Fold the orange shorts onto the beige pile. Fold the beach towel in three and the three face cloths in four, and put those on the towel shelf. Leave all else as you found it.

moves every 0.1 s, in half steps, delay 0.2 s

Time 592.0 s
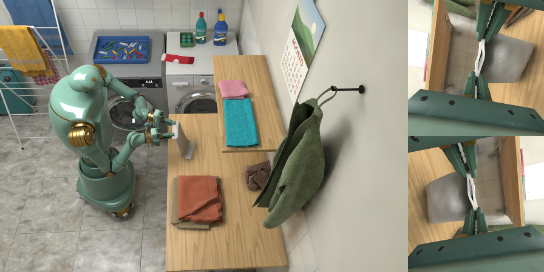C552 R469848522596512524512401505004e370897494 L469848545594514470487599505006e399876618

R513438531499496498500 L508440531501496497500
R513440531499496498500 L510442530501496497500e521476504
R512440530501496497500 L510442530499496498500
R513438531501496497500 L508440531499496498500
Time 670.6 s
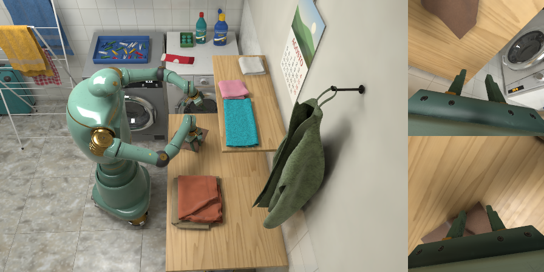C552 R501894531524595480435500424046e451843478 L511859591541590512467502594044e441832634

R500512500489482485500 L499498503
R499510498494490492500
R498504501498496496500
hold
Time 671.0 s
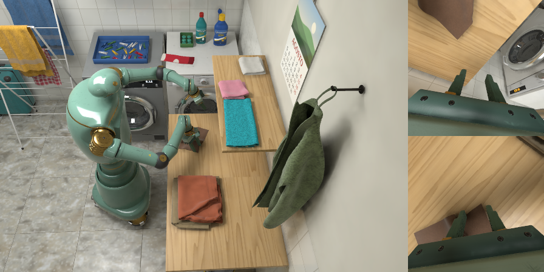C552 R502895531539589476449500414046e450846477 L511859593540591510470503595044e440832636

hold
R499498498
hold
R500500500
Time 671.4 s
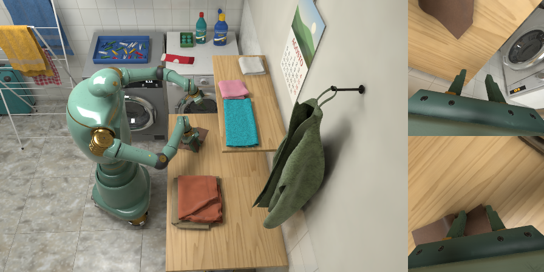C552 R502896531540588476449500414046e450846477 L511859592540591510470503595044e440832636

R498504501
R494508502
R494510500
R496508502
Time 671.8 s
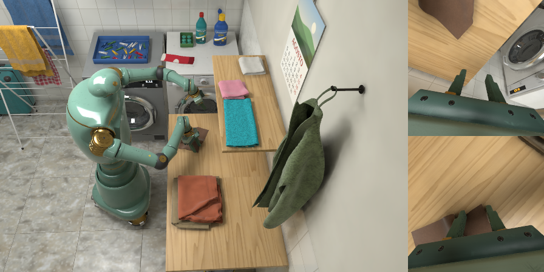C552 R502896531540588476449500414046e450846477 L511859592540591510470503595044e440832636

hold
hold
R497502499500500500490
R497502499500500500490
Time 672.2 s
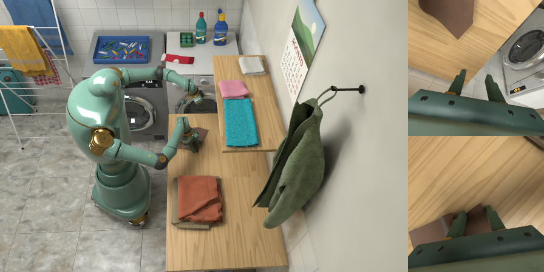C552 R501897531541588476449500414046e450847477 L511858592540591510470503595044e440832636

hold
hold
R498502501499500503492
hold
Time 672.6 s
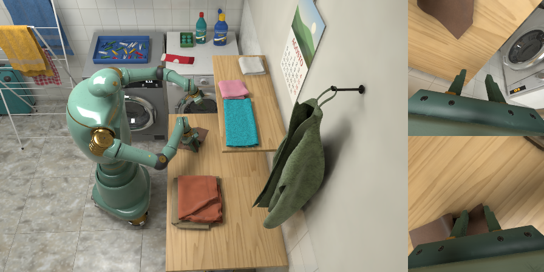C552 R501897531541588476449500414036e450847477 L511859592540591510470503595044e440832636

hold
R497502499500500500500
R497502499500500500492
hold
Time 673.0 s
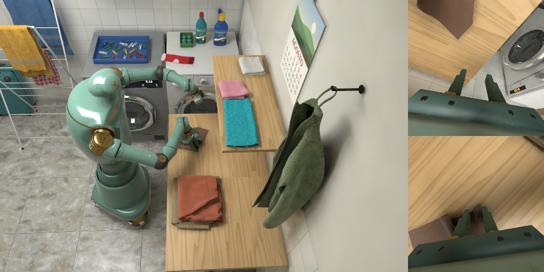C552 R501897531540588476449500414028e450847477 L511859592540591510470503595044e440832636

R499502498
hold
R499502498500500500491
hold
hold
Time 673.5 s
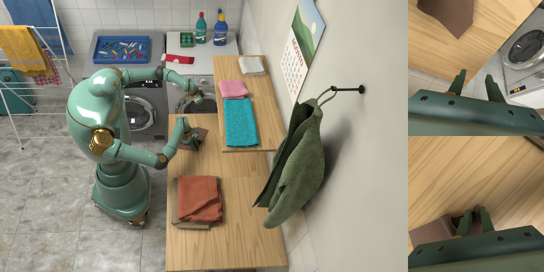C552 R501897531541588476449500414012e450847477 L511859592540591510470503595044e440832636

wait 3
R499502498499500503494
R500500500499500503494
R498500501500500500500
hold
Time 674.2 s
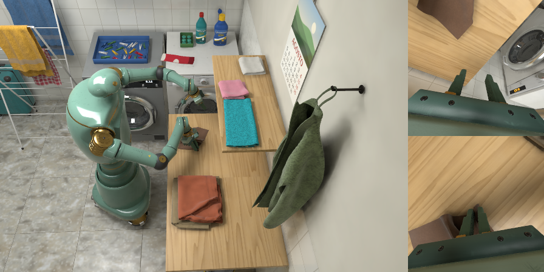C552 R501897531541588476449500414005e450847477 L511859592540591510470503595044e440832636

hold
R499500498500500500490
hold
hold
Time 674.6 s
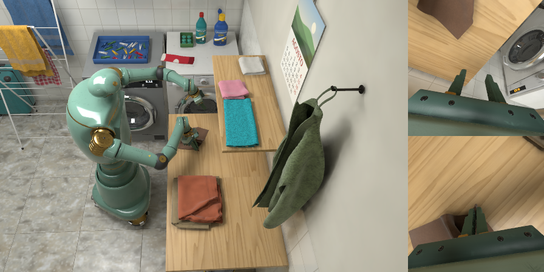C552 R501897531541588476449500414005e450847477 L511859592540591510470503595044e440832636

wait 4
R497490497500498500500
R495480493500494500500
R496474491500490500500
R498474490500490500500 L499500498
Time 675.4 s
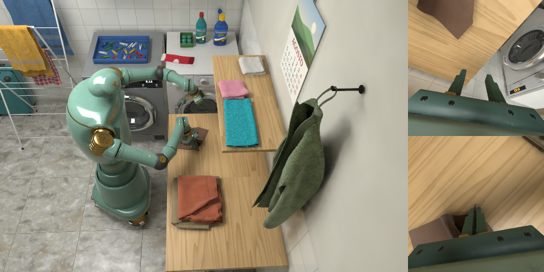C552 R501897531541588476450500413004e450847476 L511859592540591510470503595044e440832636

R497478486502486499500 L500508489502502499500
R496484480502480499500 L502518478502506499500
R496486476504478500500 L504522472502508499500
R496486476504478500500 L506522472502508499505
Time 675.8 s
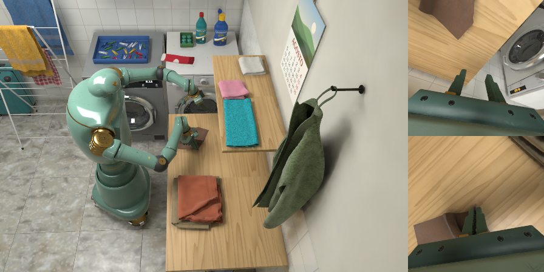C552 R500891528543588481459501409004e450845469 L512860591540591510471502596044e441834634

R496486476504478498500 L505524474502508499500
R497486477504478498500 L504524472502508499497
R496486476504476498500 L504522472501508497500
R495488476504478500500 L503522471501508497500
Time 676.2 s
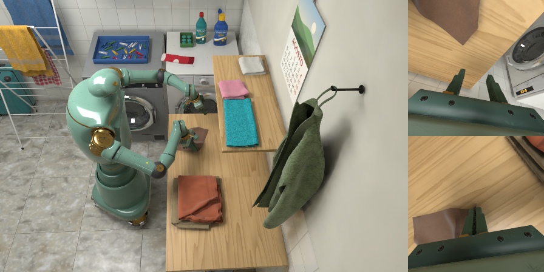C552 R499889524546588490472503404004e448845461 L513864586541591509476501597049e441836631

R497494486504486498500 L504534468502510499500
R498498494 L507548465502510499500
R498498501500500500500 L507552465501508497500
L503550466501508497500
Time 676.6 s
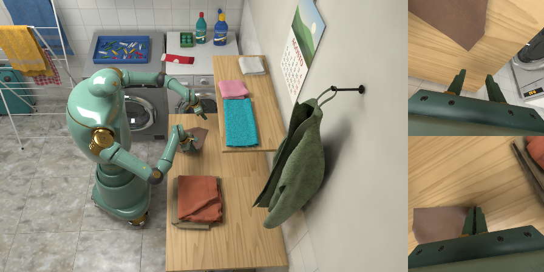C552 R499887519547588499487506401004e445845452 L515872578542591508483500599046e442840625

L503552464501510497500
L503550466501510497500
R500500500 L502530480
hold
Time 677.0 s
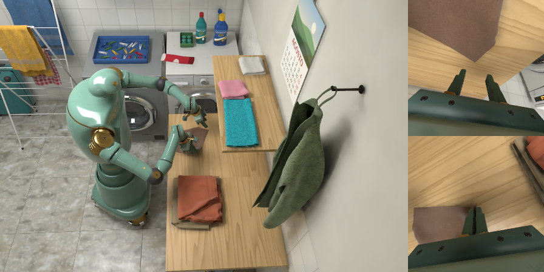C552 R498886520547588499486506401004e445845452 L516883571543590506489498599046e442845620

L497500499
hold
L500502500
L498510501500498500500
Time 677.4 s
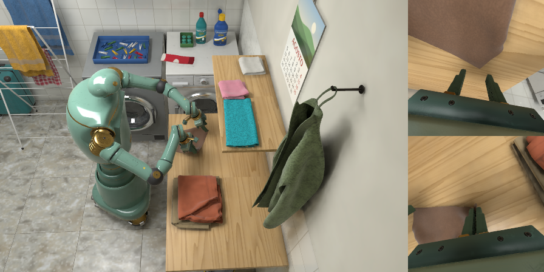C552 R499887520547588499486506401004e445845452 L516886569544590505491498600046e442846619

L496520500
L498526501500496500500
L499524503
L498518501500498500500
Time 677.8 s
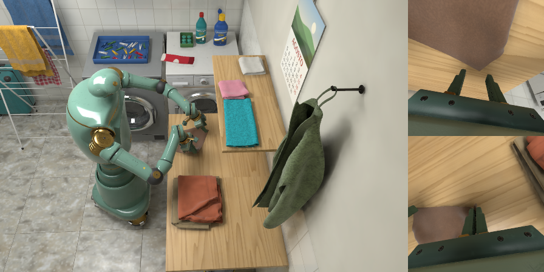C552 R499887520547588499486506401004e445845452 L516888569544590506490498599046e441847619

L498514501
L499512498
L499512498
L500508500
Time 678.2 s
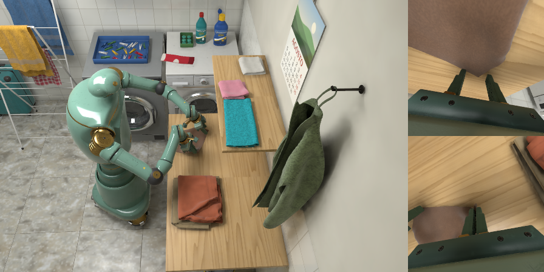C552 R499887520547588499486506401004e445845452 L516893569544590507488498599046e440849618

hold
hold
L500502500500500500490
L498502501500500500490
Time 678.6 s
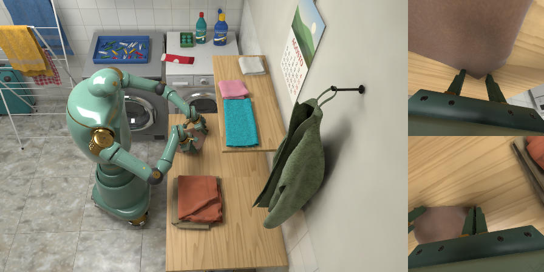C552 R498886520547588499486506401004e445845452 L516894569544590507488498599046e440849618

hold
hold
L500502500500500500492
hold
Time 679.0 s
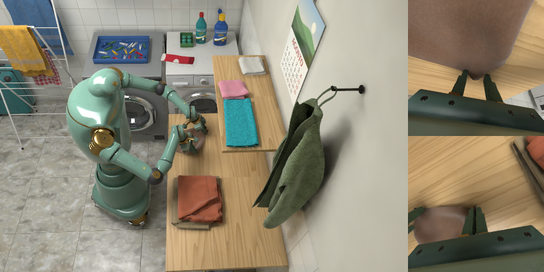C552 R498887520547588499486506401004e445845452 L516894569544590507488499599036e440849618

hold
L498502501500500500491
hold
hold
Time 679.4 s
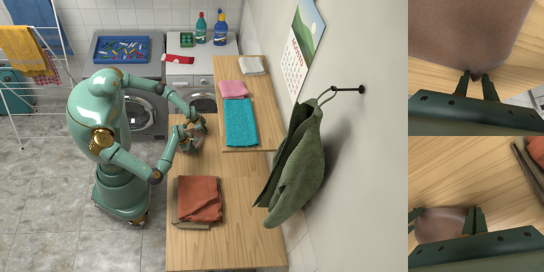C552 R498887520547588499486506401004e445845452 L516894569544590506488499599019e440849618

L501502502500500500493
L500502500
hold
hold
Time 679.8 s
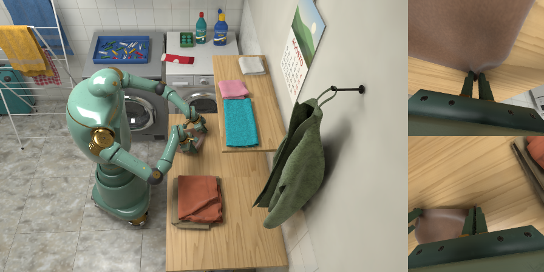C552 R498887520547588499486506401004e445845452 L516894569544590506488499599012e440849618

L498500501500498500494
L500500500500498500494
hold
hold
hold
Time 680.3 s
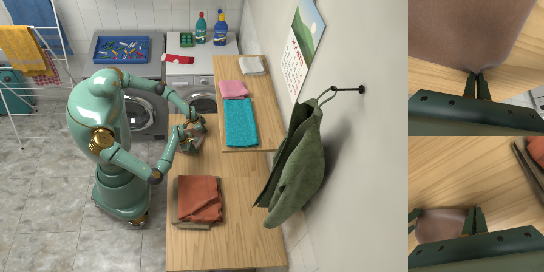C552 R499887520547588499486506401004e445845452 L516894569544590506488499599005e440849618

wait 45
R501498502
R500500506
R501500508
hold
hold
hold
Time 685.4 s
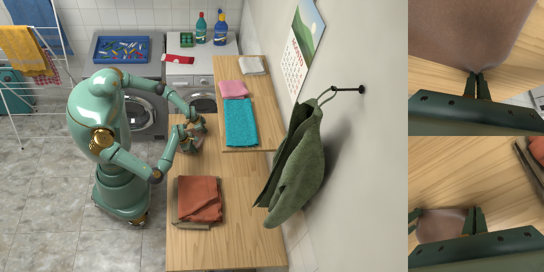C552 R499887521547588499486506401004e446845454 L516894569544590506488499599005e440849618

R498494501504502500500 L494484502498500501500
R496490502509504501500 L488466503496498500500
R496488502509506501500 L486456502493496499500
R497488503508506499500 L483456501494494500500
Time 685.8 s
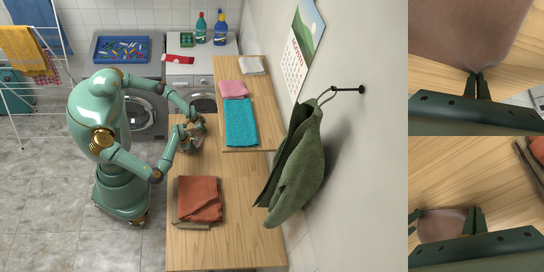C552 R499886521547588500485508401004e446845453 L515892569544590506487500599005e440849618

R499478509506502500500 L477454507492490501500
R499466513502496499500 L470450517488484503500
R500458515500494500500 L465450521487480505500
R500458515500492500500 L465452521489480505500
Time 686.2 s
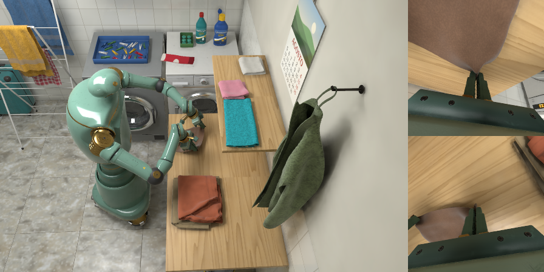C552 R499882522547588503483513402004e446844453 L511883570544590503482506598005e440847623

R501460513500492500500 L465452519489480505500
R502460514500492500500 L463452520487480505500
R500460515500492500500 L463450522487480505500
R500464515500494500500 L467454520489480505500
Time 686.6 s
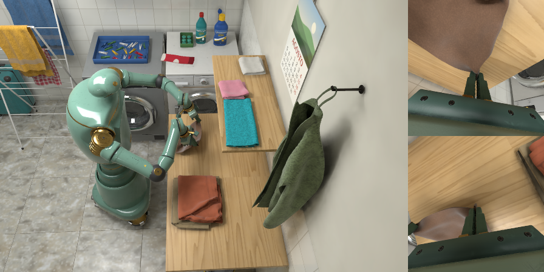C552 R499874525547588505488512402004e448840454 L503873574541591501467514594005e439844629

R501478508500496500500 L479470513493488503500
R501490502
hold
hold
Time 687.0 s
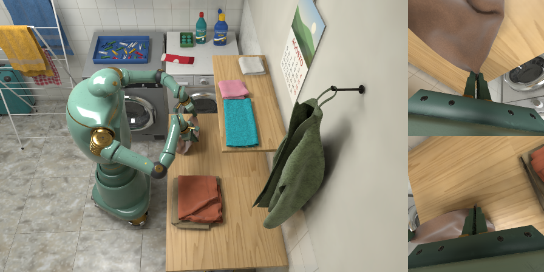C552 R499868528546588507492512401004e450836456 L497865578539592498458520588005e438839635

hold
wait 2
R504482509496490500500 L480482504494488502500
R506464519493480499500 L462466507490476502500
R506452526490476497500 L454458508488472503500
